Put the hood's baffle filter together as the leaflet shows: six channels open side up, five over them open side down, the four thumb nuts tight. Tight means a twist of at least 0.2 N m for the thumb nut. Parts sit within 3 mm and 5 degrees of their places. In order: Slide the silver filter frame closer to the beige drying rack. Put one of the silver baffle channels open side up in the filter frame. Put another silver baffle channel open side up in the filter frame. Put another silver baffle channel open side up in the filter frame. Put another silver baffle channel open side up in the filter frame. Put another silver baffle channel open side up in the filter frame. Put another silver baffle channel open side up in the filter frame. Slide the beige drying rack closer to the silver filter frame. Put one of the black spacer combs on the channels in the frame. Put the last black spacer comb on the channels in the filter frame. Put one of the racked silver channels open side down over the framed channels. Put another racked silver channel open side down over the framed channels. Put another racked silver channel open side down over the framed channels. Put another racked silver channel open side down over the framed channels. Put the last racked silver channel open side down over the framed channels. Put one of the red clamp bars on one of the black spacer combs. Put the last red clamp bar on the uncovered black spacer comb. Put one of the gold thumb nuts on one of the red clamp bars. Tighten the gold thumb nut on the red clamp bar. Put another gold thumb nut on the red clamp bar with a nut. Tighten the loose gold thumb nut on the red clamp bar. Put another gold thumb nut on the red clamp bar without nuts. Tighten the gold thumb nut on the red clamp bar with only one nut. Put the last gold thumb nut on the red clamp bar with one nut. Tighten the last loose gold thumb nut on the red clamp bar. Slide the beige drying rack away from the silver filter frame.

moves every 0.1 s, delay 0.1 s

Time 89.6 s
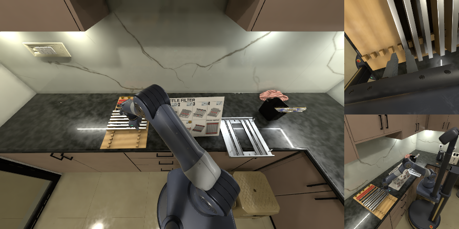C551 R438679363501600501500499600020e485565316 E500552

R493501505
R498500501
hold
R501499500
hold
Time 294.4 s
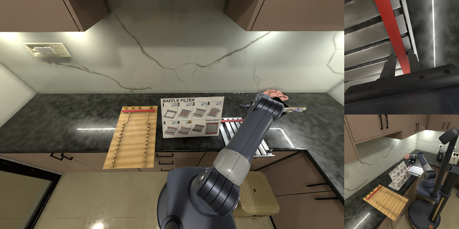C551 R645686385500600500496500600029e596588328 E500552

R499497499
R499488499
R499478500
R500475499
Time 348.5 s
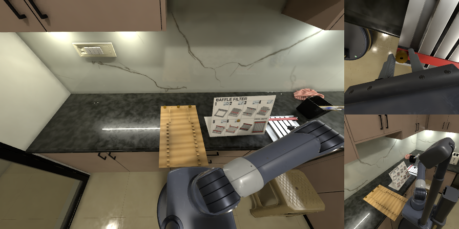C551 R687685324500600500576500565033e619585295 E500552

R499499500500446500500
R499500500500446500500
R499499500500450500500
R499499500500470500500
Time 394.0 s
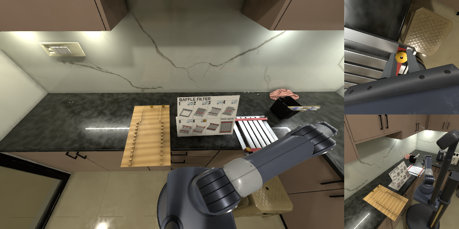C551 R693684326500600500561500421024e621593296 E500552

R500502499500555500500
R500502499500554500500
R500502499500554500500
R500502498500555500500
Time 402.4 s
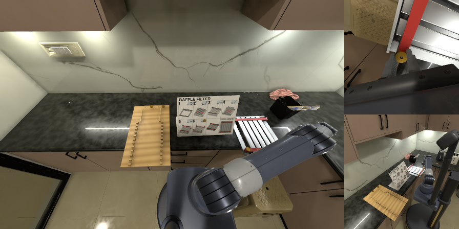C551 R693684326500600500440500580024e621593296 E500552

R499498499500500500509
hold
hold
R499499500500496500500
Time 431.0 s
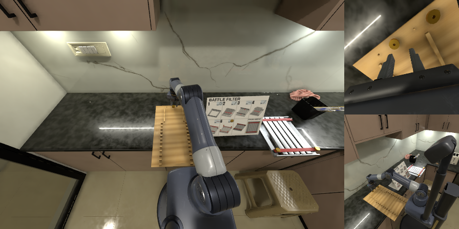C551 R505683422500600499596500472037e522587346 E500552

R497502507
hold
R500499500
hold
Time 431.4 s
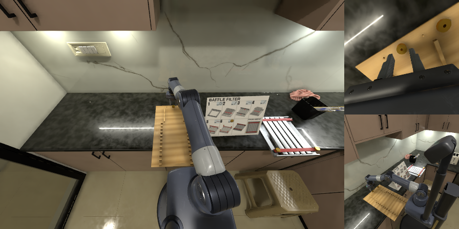C551 R503684425500600500597500477037e520595348 E500552

R501499499
R501500499
R502506500
R503512501
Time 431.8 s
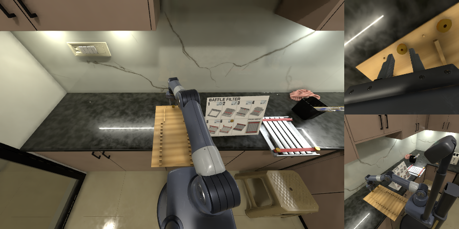C551 R503685425500600500597500477037e520595348 E500552

R503513501
R501512500500499500500
R501510499
R501508499
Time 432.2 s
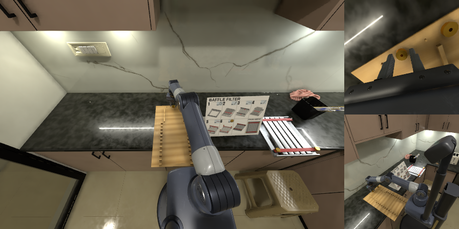C551 R504691426500600500597500478037e521600349 E500552

R501504500
hold
hold
R500499498500500500464
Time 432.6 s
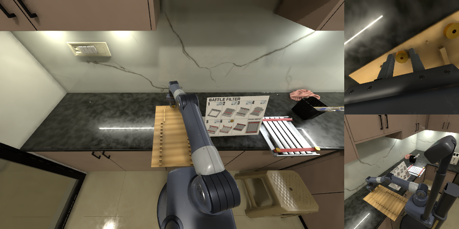C551 R504692426500600500597500478037e521602349 E500552

hold
R501499499
hold
R501498499
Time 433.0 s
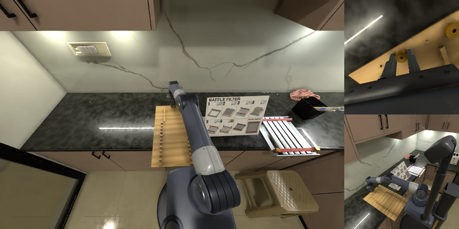C551 R504692426500600500597499478025e521602349 E500552

R501493499
R501487499
R501480499
R501477498
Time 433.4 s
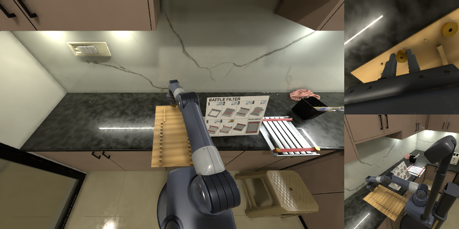C551 R504689426500600500597500478025e521600349 E500552

R500480499
R500487499
hold
hold
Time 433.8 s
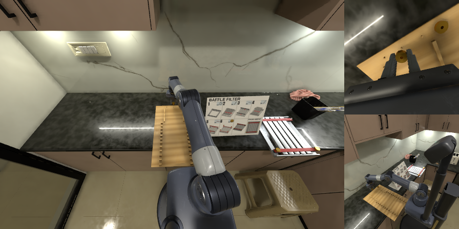C551 R504682426500600500597500478025e521594348 E500552

hold
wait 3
R502499499
hold
R502498499
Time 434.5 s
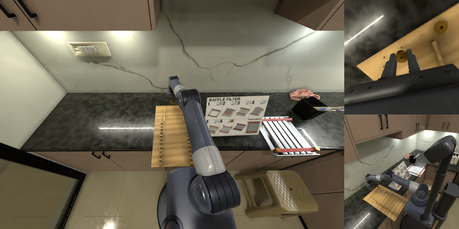C551 R504682426500600500597499478025e521594348 E500552

hold
hold
hold
R505495489500496500500
R510489477500492500500
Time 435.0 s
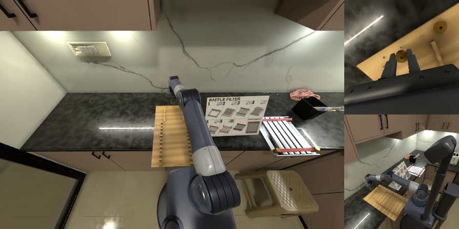C551 R504682426500600500597499478025e521594348 E500552

R516481465501487501500
R520478455500482500500
R522477451499480500500
R522479451499481500500
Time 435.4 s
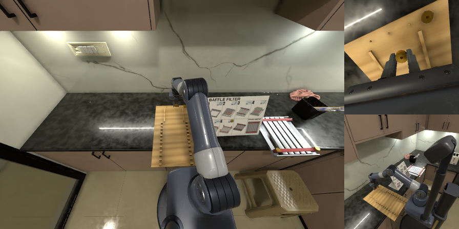C551 R511675412500600501600500497025e524572340 E500552

R524479452499481500500
R526478452499481500500
R526478453499481500500
R526479455500480499500
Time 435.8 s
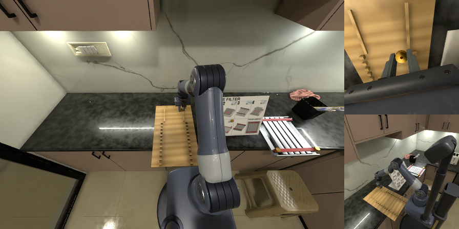C551 R521666391500600500597500526025e530552327 E500552

R530480456500480499500
R534480455499481500500
R536482457499481500500
R538486461499480500500
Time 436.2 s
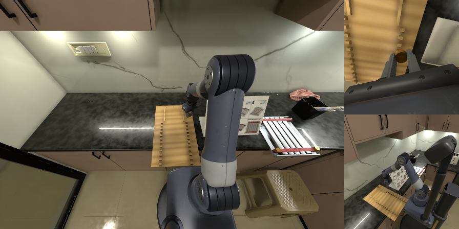C551 R533657372500600501585500553025e537539312 E500552

R540490466499481499500
R542494469500481499500
R543498473500481500500
R546503476499481500500
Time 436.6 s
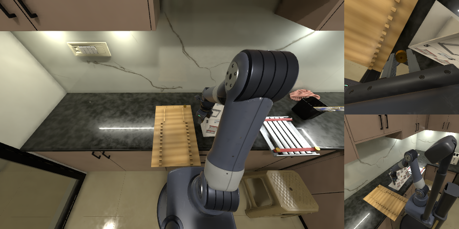C551 R551653357500600501565500576025e544532300 E500552

R549508480499481499500
R550513485500481499500
R551517490500481499500
R552519494500481499500
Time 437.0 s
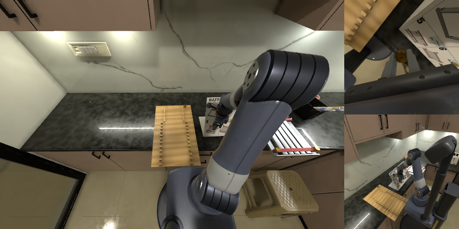C551 R571656348499600500541500591025e553532298 E500552

R550521497500481499500
R545521498500482500500
R535517499500487500500
R522511500500492499500
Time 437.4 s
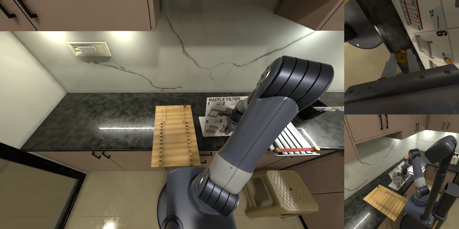C551 R592665346499600500513500599025e566538304 E500552

R510505501
R503501500
hold
hold
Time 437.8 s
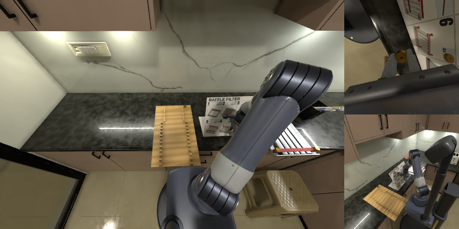C551 R598668346500600500506500600025e570541305 E500552

hold
hold
R499500500
R499500501
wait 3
B500497500
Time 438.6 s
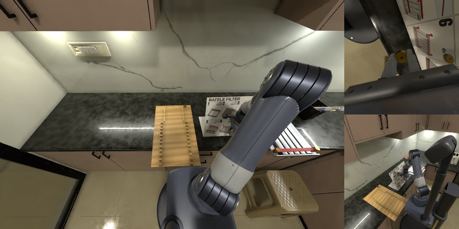C551 R598668346500600500506500600025e570541306 E500552

B500486500
B500472500
B500459499
B501450499
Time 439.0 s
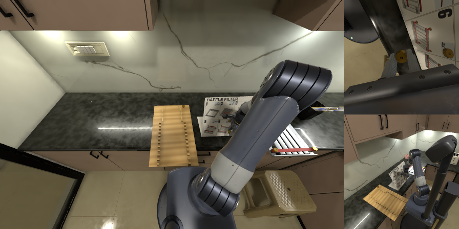C551 R598668346500600500506500600025e571541306 E500552

B501443499
B501441499
B500444499
B500449500
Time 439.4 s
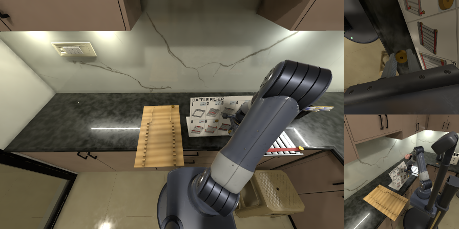C551 R598668346500600500506500600025e570541306 E500552

B500458500
B501470500
B501485499
B501493494
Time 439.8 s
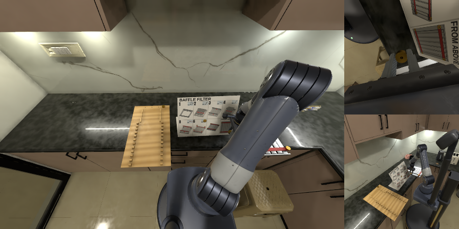C551 R597669346500600500506500600025e569541306 E500552

B503488481
B507476463
B510465449
B511460441
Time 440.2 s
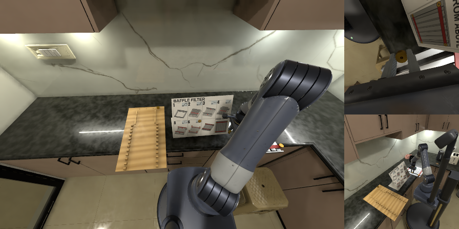C551 R598668346501600500506500600025e571541306 E500552

B511460440
B510464445
B508472458
B504484476
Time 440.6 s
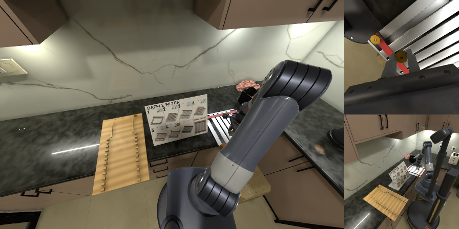C551 R598668346500600500506500600025e570541305 E500552

hold
hold
hold
hold
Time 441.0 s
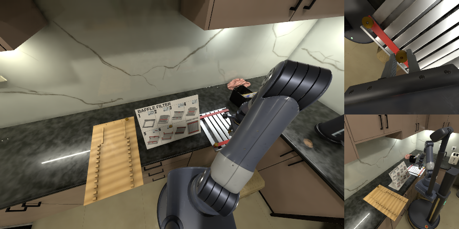C551 R598668346500600500506500600025e570541306 E500552

hold
hold
R503495510
R507492523
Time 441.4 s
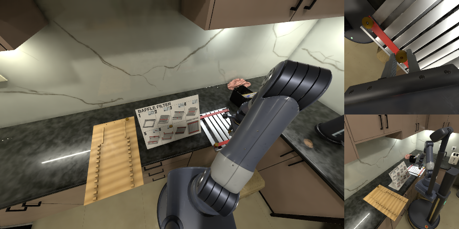C551 R598668346500600500506500600025e570541306 E500552

R510492538
R513494549
R514499555
R514503555
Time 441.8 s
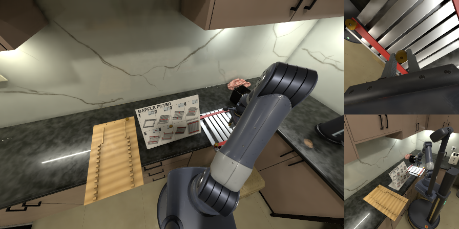C551 R602665362500600500506500600025e571546312 E500552

R515506553
R515508552
R514510551
R513512551
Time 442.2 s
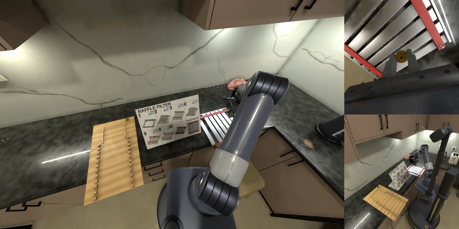C551 R609668385500600499506501600025e575560325 E500552

R513515549
R513516543
R509514532
R504510518
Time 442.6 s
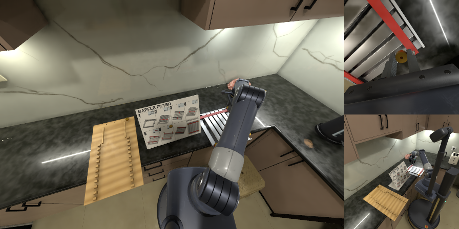C551 R614674407500600499506501600025e579583337 E500552

R501505508
hold
hold
hold
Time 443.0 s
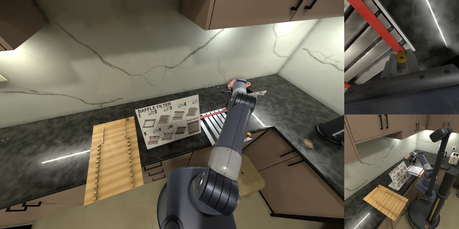C551 R615678412500600500506500600025e579592340 E500552

hold
hold
R501498499
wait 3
R504502499
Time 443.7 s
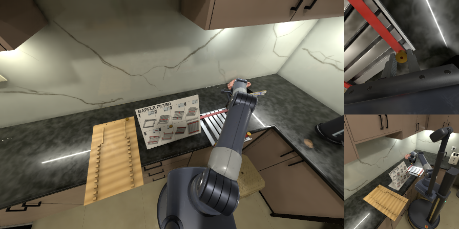C551 R616677412500600500506500600025e579592340 E500552

R508505498
R511506497500501500500
R510505498
R506503498
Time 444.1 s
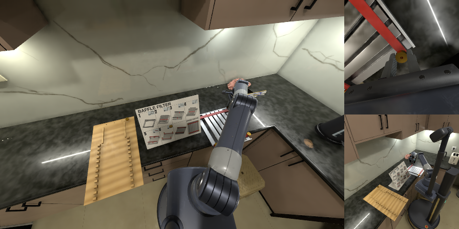C551 R619680411500600500507500600025e581595340 E500552

hold
hold
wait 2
R500500500
R500502500
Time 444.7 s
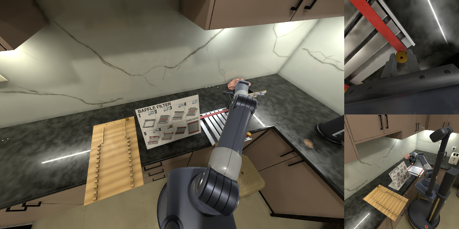C551 R620680411500600500507500600025e582596340 E500552

R500503499
R500504498
R500505498
R500505498
